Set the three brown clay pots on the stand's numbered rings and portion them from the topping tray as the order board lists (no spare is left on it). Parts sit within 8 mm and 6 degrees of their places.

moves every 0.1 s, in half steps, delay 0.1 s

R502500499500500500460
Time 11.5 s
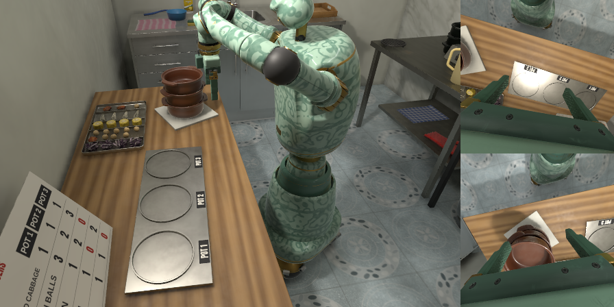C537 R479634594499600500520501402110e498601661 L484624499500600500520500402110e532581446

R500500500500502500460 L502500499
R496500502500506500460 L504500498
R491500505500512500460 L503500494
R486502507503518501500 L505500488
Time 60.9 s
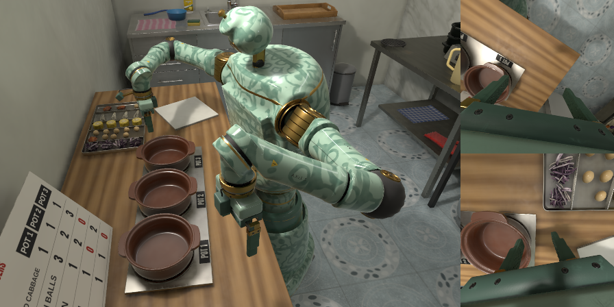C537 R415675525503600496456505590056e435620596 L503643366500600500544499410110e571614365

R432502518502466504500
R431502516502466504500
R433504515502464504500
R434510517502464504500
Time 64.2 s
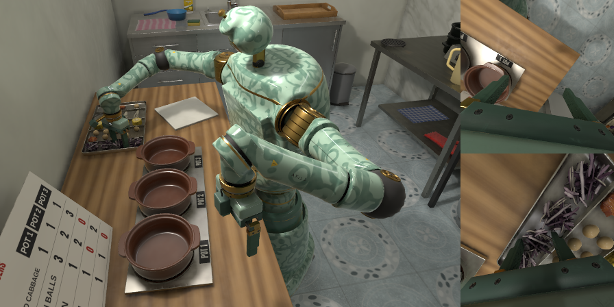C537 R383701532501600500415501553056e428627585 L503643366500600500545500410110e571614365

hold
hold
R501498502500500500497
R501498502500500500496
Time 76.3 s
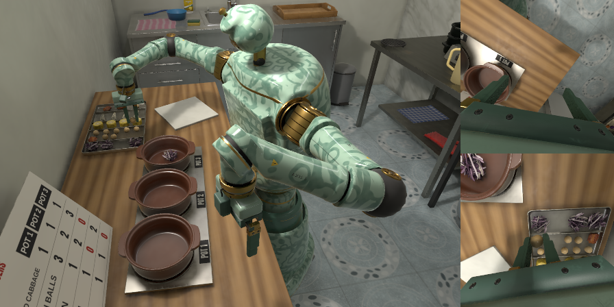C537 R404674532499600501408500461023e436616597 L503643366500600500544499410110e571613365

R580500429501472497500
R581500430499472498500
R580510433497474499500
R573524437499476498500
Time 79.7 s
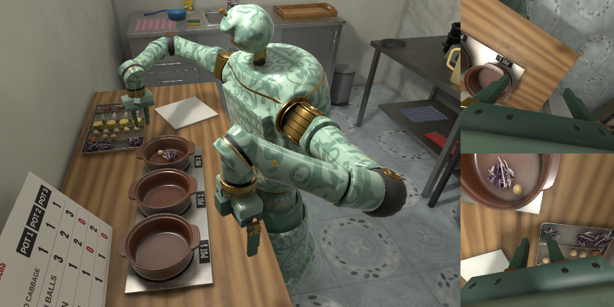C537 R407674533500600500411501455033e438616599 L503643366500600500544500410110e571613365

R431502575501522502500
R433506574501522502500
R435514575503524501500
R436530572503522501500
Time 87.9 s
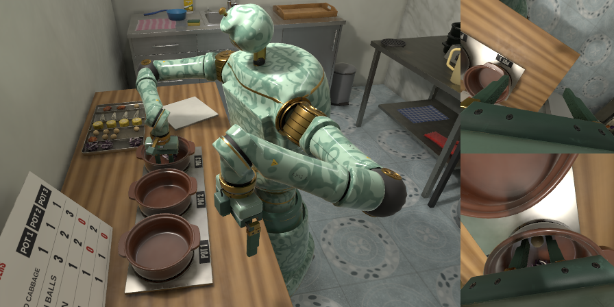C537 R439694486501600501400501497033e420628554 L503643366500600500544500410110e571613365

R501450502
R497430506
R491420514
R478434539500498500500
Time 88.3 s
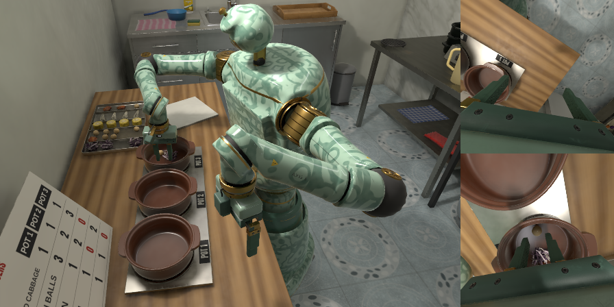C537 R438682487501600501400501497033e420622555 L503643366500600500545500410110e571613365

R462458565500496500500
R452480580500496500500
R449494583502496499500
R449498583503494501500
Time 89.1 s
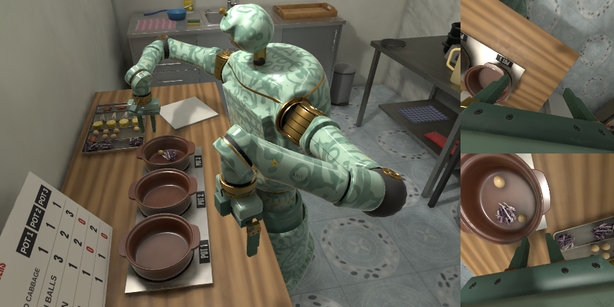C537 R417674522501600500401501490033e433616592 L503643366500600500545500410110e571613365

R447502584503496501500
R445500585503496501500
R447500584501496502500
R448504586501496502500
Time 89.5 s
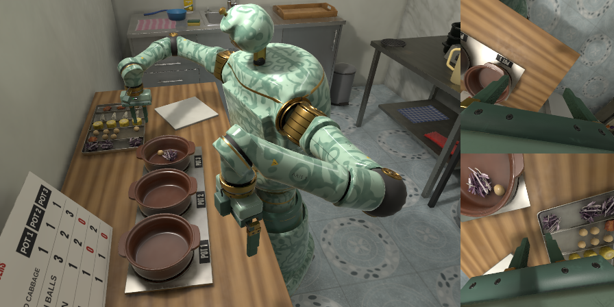C537 R405674540500600500401500487033e441618603 L503643366500600500545500410110e571613365

R448514586503496501500
R452530580503496501500
R458548570500496500500
R472564549
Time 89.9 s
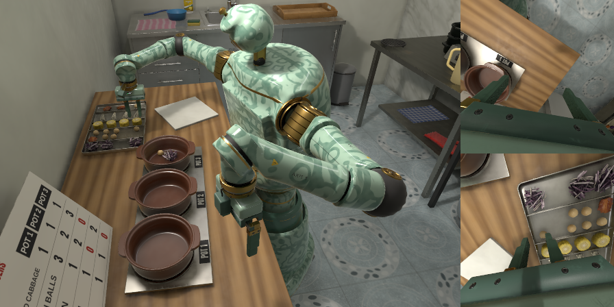C537 R396679556501600501401501484033e446620607 L503643366500600500545500410110e571613365

R484572529501498502500
R493568513
R497558504
R498542501
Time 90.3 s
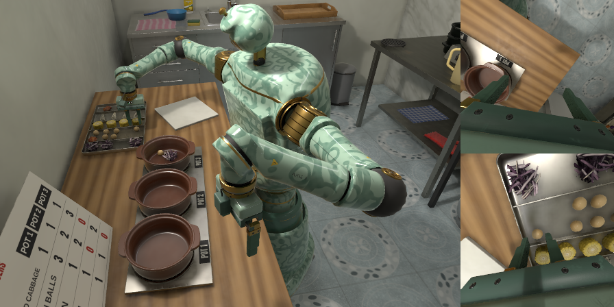C537 R392695562501600501402501483033e446623607 L503643366500600500545500410110e571613365

R501528502
R501520502
R500516500
R502510499
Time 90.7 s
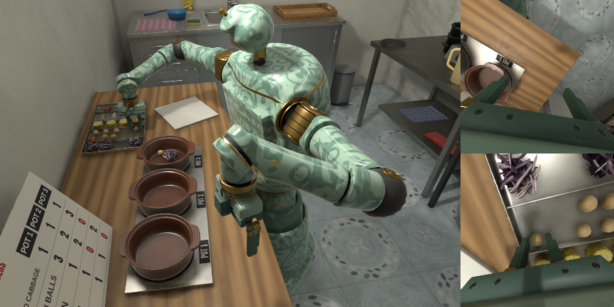C537 R392701562500600501402500483033e445624606 L503643366500600500544499410110e571613365

hold
hold
R501498502500500500497
R500498500500500500496
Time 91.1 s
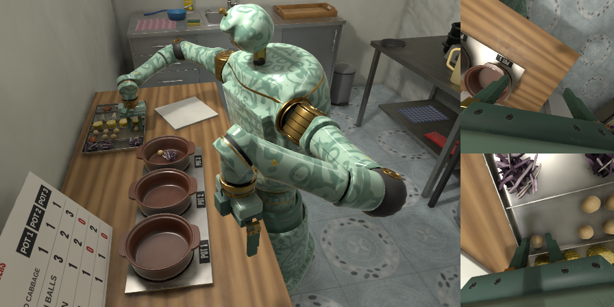C537 R392701562500600501402500483032e445624606 L503643366500600500544499410110e571613365

R500498500500500500497
hold
R500500500500500500497
hold
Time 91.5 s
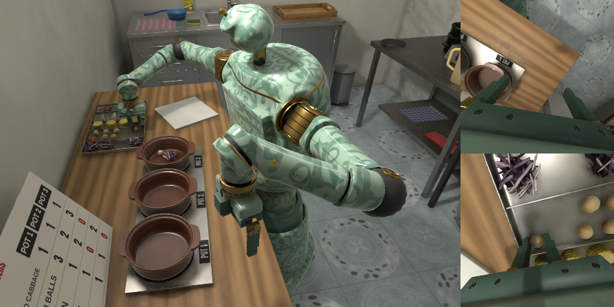C537 R392701562500600501402500483024e445624606 L503643366500600500544499410110e571613365

R501500502500500500497
hold
hold
R502500499
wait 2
R500492500
R500480500
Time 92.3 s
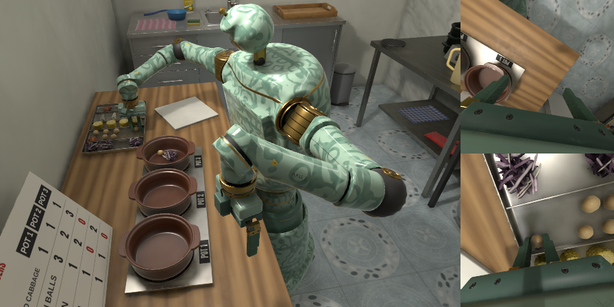C537 R392701562500600501402500483023e445624606 L503643366500600500544499410110e571613365

R500462500
R502444499
R506426495
R513416486e505478504
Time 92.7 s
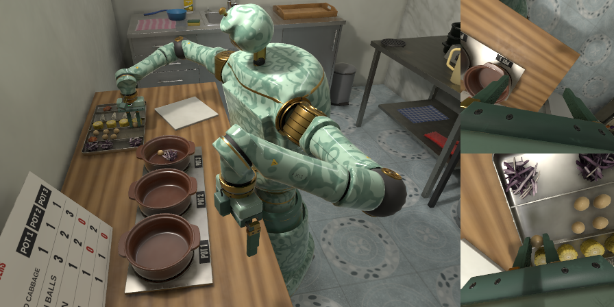C537 R392693562500600501402500483023e446623608 L503643366500600500545499410110e571613365

R528422463
R540438438
R550460424
R554478417
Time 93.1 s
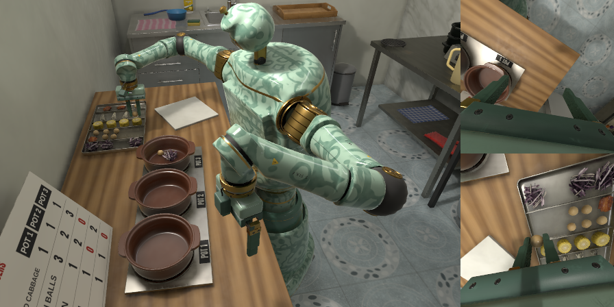C537 R399675551500600501402500483023e445619606 L503643366500600500545499410110e571612365

R554490417
R554498417e464488462
R555498415
R555498415
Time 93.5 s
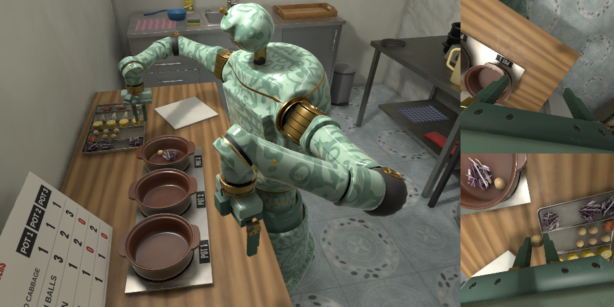C537 R411674533500600501401500483023e437616598 L503643366500600500544499410110e571613365

R556500417
R556502418
R560502416
R560502412
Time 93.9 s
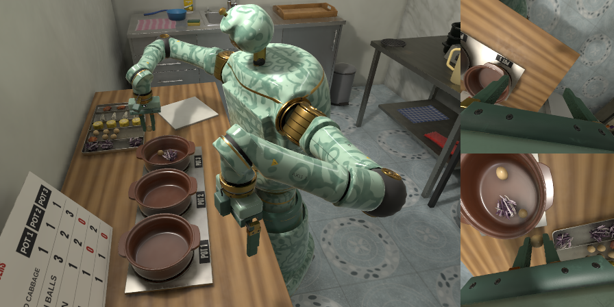C537 R423674515500600502401500483023e428615584 L503643366500600500544499410110e571613365

R555510412
R552522418
R538546439
R523566463
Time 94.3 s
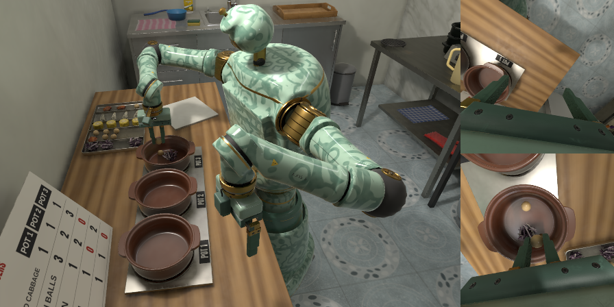C537 R435677496500600502402500483023e421618565 L503643366500600500544499410110e571613365

R511566483
R504558495
R503544501
R503532501
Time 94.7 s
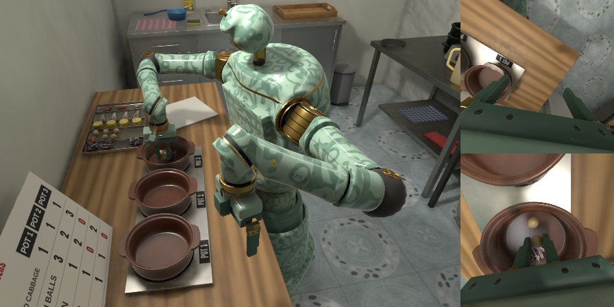C537 R437690493500600501402501483023e420625562 L503643366500600500544499410110e571613365

R500524500
R500518500
hold
R503502501
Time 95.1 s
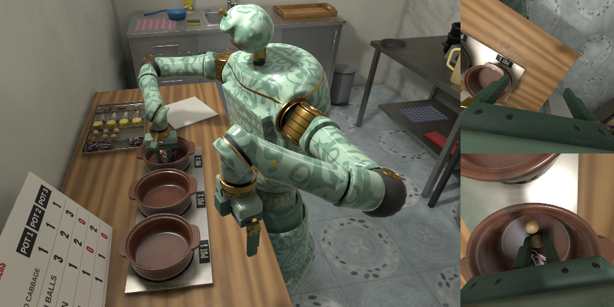C537 R437696493500600501402501483023e421628562 L503643366500600500545500410110e571613365

hold
hold
R500498500500500500510
hold
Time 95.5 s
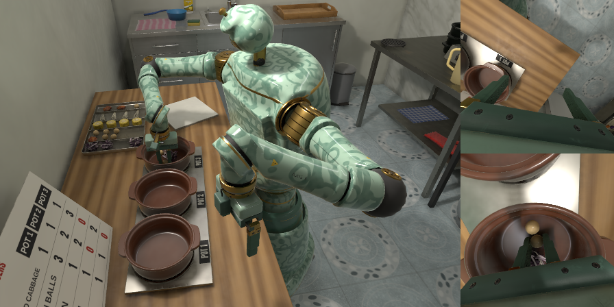C537 R437696493500600501402500483023e421628562 L503643366500600500545500410110e571613365

hold
hold
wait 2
R501492502
R501480502
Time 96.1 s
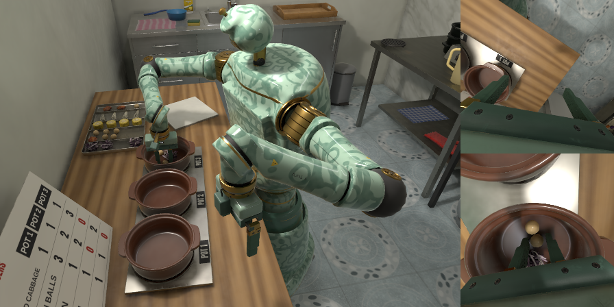C537 R437696493500600501402500483033e421628562 L503643366500600500544500410110e571613365

R500462500
R499444503
R496428509
R490420519500500500503
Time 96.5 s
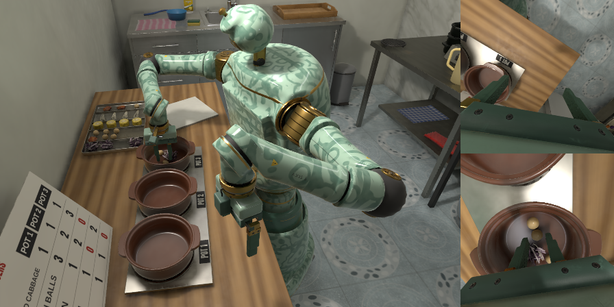C537 R437686493500600501402500483033e421621564 L503643366500600500544500410110e571613365

R480438547
R467462574502502499500
R458484588
R454498592500502500500
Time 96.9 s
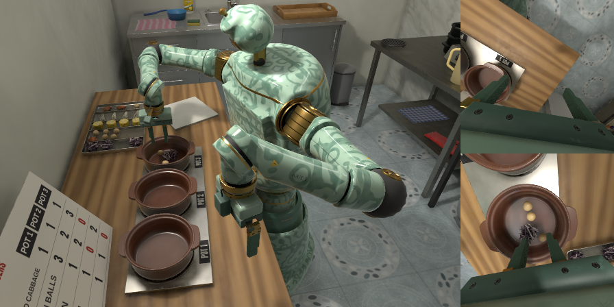C537 R431674505500600501401500483036e426616580 L503643366500600500544500410110e571613365

R452502593
R452500593503502501500
R452500593
R454500592
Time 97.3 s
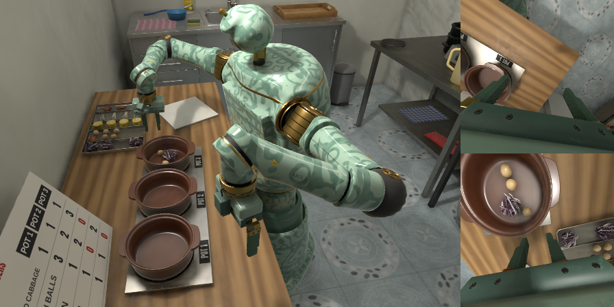C537 R422674523500600500401500484036e434617594 L503643366500600500545500410110e571613365

R454500592500502500500
R455498594
R455498594503502501500
R453498590503502501500
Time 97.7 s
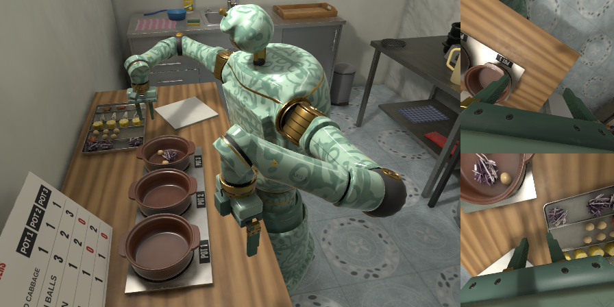C537 R410674546501600500401501486036e448620609 L503643366500600500544500410110e571613365

R453500590
R452500593503502501500
R451502596
R451504596501502502500
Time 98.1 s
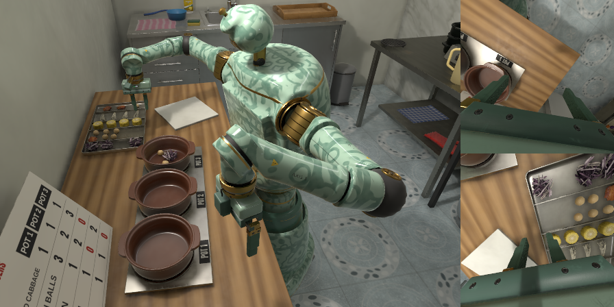C537 R400673566501600501401501487036e455622614 L503643366500600500544500410110e571613365

R453508595
R456514593503502501500
R458528588
R462544579503502501500
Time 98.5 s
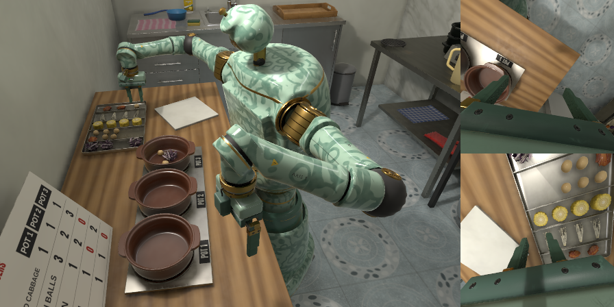C537 R390676586501600500401501488036e456622615 L503643366500600500544500410110e571613365

R472564558
R484576533
R493572517
R497560508
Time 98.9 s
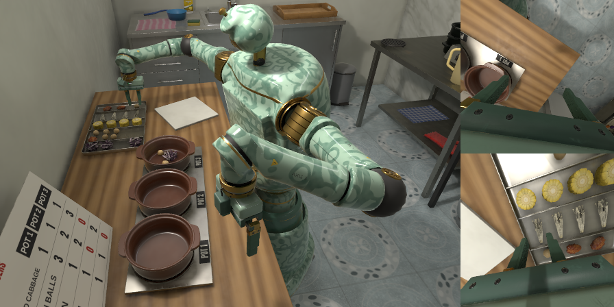C537 R385688596501600501401501489036e455623614 L503643366500600500545500410110e571613365

R497546504
R498534501
R498524501
R498516501e494494497
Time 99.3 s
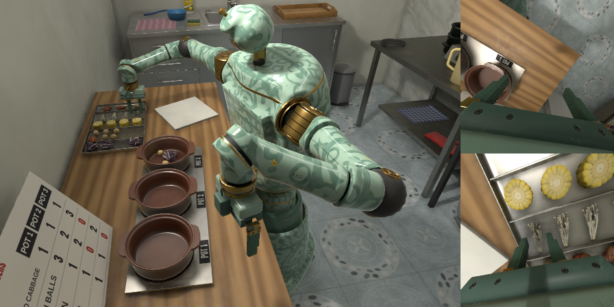C537 R385699597501600501401501489036e452624613 L503643366500600500544499410110e571613365

R501508502
hold
hold
hold
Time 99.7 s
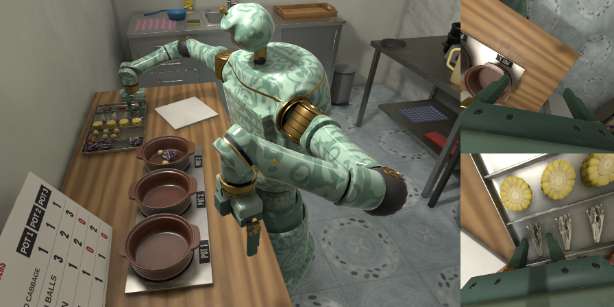C537 R385701597500600501401500489036e452624612 L503643366500600500545499410110e571612365

R500498500500500500497
R500498500500500500508
R500500500500500500497
R500500500
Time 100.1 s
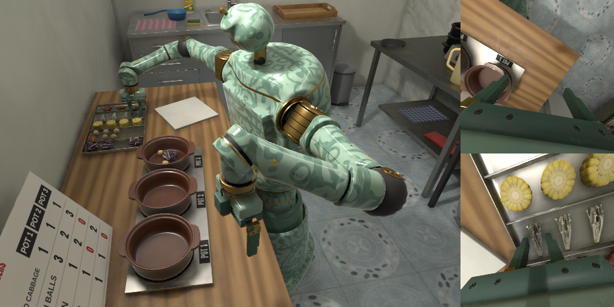C537 R384701597500600501401501489034e452624612 L503643366500600500545499410110e571612365

hold
R500498500500500500497
hold
R500500500500500500497
